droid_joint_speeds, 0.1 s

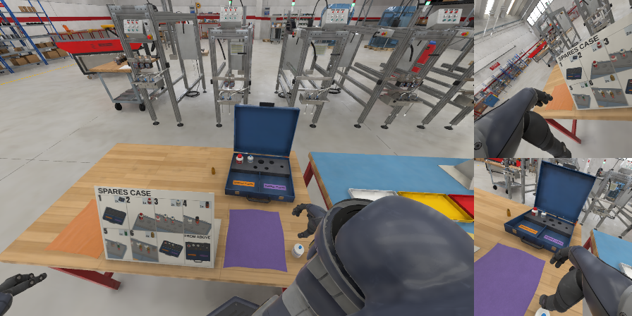R joints 84 -14 3 131 44 -103 -30, 235 -364 140, 22 30 -93, 83 -55 1, 64, tips 15 7 124, 24 87 125, 6 87 125, -10 40 66, -22 39 60. L joints 38 5 16 140 40 -105 -30, 338 325 241, 26 0 -97, -97 0 -26, 96, tips 15 12 123, 21 -106 124, 4 -106 125, -13 -107 122, -28 -104 102. Torso joints 635. Base. Head -28 42. Camera 105 -39 703, 66 -35 -67, -47 -88 0

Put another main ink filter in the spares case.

[0.15, -0.33, 0.30, -0.09, 0.14, 0.05, -0.56, 0.33, 0.000, 0.000, 0.000, 0.000, 0.000, 0.000, 0.000, 0.000, 0.000, 0.000, 0.000, 0.000, 0.000, 0.000, 0.000, 0.00, 0.00, 0.00, 0.00, 0.00, 0.00, 0.00, 0.00, 0.000, 0.000, 0.000, 0.000, 0.000, 0.000, 0.000, 0.000, 0.000, 0.000, 0.000, 0.000, 0.000, 0.000, 0.000, 0.000, 0.000, 0.000, 0.00, 0.00, 0.00]
